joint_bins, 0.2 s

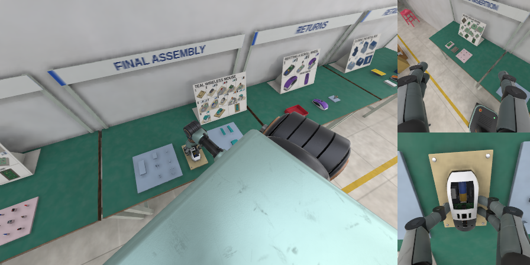R joints -2 7 95 7 -93 -70, 405 -278 47, 0 0 -100, 34 94 0, 46, tips 0 -31 145, 12 32 147, -12 31 146. L joints 54 146 142 -60 71 -39, 306 377 700, 63 38 -68, 39 -91 -14, 126, tips 0 75 145, 12 -74 147, -12 -74 147. Torso joints 872. Base. Head -42 56. Camera 104 -47 814, 42 -38 -83, -67 -74 0

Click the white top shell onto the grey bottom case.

128 128 127 128 129 128 63 128 128 128 128 128 128 128 128 128 128 128 128 128 128 128 255 128 128 128 128 128 128 128 128 128 128 128 128 128 128 128
